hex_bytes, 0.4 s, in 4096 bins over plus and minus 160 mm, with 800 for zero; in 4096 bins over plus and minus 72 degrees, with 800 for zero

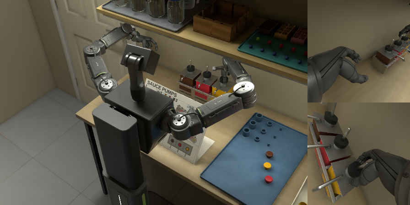R 317 1190 1521, 0 100 -2, 9 2 100, 54, tips 13 6 104, 20 73 105, 5 72 105, -8 34 55, -18 33 50. L -82 1148 1777, 39 77 -51, -80 0 -60, 49, tips 13 -8 104, 20 -70 106, 5 -70 106, -8 -34 55, -18 -33 50. Base. Camera 1391, -4 66 75, 100 6 0

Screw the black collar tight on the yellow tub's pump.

8027FE80D80180E4B3546800800800800800800800800800800800800800800800800800800800800800650800800800800800800800800800800800800800800800800800800
